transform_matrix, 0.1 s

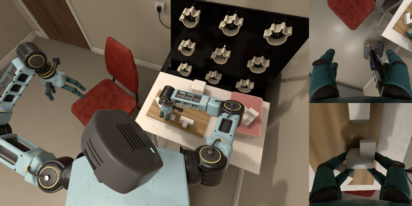R 451 -131 43, 1 2 -100, -88 48 0, 50, tips 19 -34 131, 19 33 131, -19 24 130, -19 -24 130. L 399 291 411, 0 0 -100, 0 -100 0, 112, tips 19 66 131, 19 -66 131, -19 -66 131, -19 66 131. Base. Camera -26 -112 1020, 49 5 -87, -4 -100 -8
right matrix: -0.479 -0.878 0.013 0.451 -0.878 0.479 0.020 -0.131 -0.024 -0.002 -1.000 0.043; gripper: 0.050; thumb: 0.019 -0.034 0.131; index: 0.019 0.033 0.131; middle: -0.019 0.024 0.130; ring: -0.019 -0.024 0.130
left matrix: 1.000 0.001 -0.002 0.399 0.001 -1.000 -0.002 0.291 -0.002 0.002 -1.000 0.411; gripper: 0.112; thumb: 0.019 0.066 0.131; index: 0.019 -0.066 0.131; middle: -0.019 -0.066 0.131; ring: -0.019 0.066 0.131
base: 0.000 0.000 0.000

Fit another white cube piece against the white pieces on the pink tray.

right matrix: -0.479 -0.878 0.014 0.451 -0.877 0.479 0.022 -0.131 -0.026 -0.002 -1.000 0.042; gripper: 0.062; thumb: 0.019 -0.042 0.131; index: 0.019 0.041 0.131; middle: -0.019 0.036 0.131; ring: -0.019 -0.035 0.131
left matrix: 1.000 0.001 -0.001 0.399 0.001 -1.000 -0.001 0.291 -0.001 0.001 -1.000 0.411
